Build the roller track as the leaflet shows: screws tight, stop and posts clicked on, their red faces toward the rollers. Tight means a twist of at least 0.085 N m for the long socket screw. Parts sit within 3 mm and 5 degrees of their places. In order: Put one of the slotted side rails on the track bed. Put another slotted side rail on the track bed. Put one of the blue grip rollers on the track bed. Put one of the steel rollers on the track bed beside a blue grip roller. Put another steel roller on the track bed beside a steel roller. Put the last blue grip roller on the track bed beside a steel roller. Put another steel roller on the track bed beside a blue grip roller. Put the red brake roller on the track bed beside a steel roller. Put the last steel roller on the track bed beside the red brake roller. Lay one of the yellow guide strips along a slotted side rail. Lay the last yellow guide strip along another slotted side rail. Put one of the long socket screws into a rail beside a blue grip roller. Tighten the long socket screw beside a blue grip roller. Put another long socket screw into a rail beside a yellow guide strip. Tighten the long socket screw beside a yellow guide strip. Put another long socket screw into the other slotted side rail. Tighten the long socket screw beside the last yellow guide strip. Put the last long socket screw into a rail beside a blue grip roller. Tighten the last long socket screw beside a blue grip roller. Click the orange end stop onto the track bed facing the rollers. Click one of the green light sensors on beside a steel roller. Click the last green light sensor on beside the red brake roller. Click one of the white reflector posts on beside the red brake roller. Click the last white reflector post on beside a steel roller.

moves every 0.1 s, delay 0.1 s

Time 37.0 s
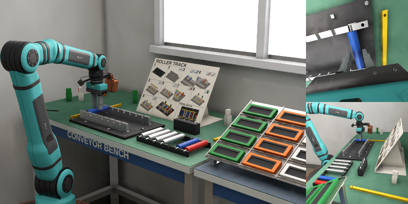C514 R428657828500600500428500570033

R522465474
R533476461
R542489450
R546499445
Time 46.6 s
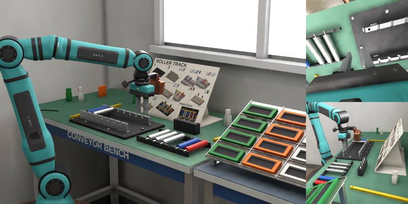C514 R487646764499600501428499570033

R543521448
R530525463
R516520480
R507512491499499499500
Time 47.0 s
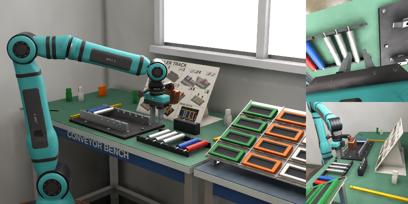C514 R502653747499600501428499570033

hold
R499500500
hold
hold
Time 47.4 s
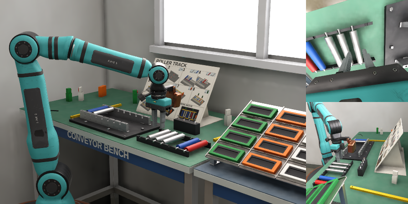C514 R503655746500600500428500569033

hold
R499510500
R499521500500501500500
R499529500
R499527500
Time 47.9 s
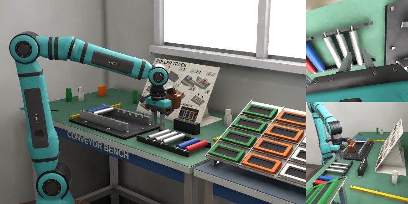C514 R503658746500600500428500569033

R499518500
R499508500
hold
hold
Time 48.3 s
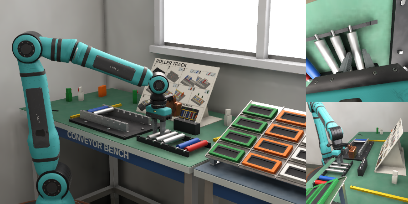C514 R503665746500600500428500570033

hold
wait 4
R499498500500500500467
hold
hold
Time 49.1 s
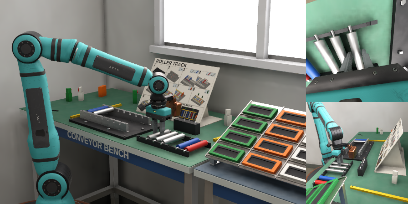C514 R503665746500600500428500570024

R499499500
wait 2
R497487502
R493475507
R480466521
R467465537
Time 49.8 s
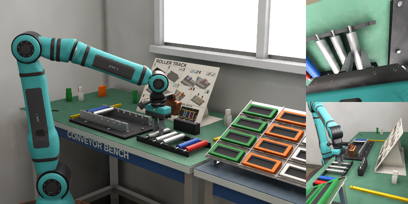C514 R502662747500600500428500570024

R455470551
R449477558
R446483562
R445487563
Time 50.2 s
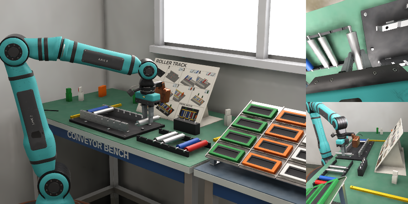C514 R489652762500600499428501570024

R446490562
R447492560
R449495558
R450497556
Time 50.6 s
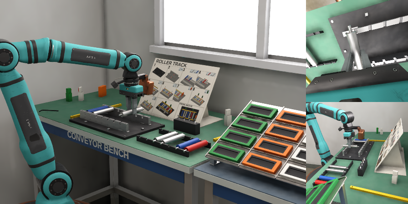C514 R471649782501600499428501570024

R451501556
R451503555
R455507551
R463510542
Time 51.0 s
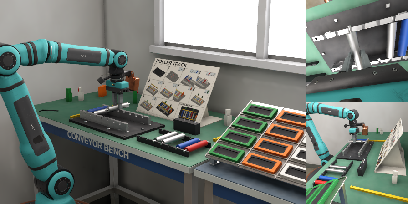C514 R454649801501600499428501570024

R474512529
R485508516
hold
hold
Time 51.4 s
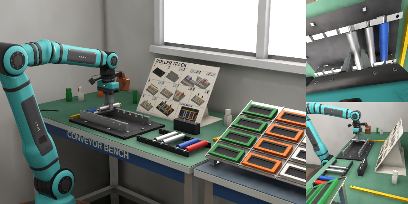C514 R443652813500600500428500570024

hold
R500505500
R500510500
R499513500
